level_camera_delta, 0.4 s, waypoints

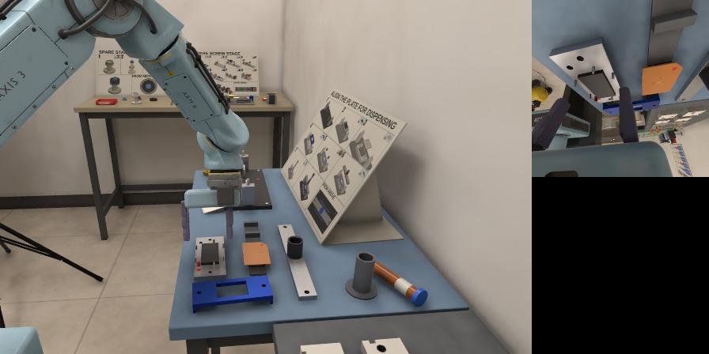R -71 386 632, 5 94 -34, 99 0 14, 72. Camera 436, 1 39 92, 100 -2 0

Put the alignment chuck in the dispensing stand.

R500532482
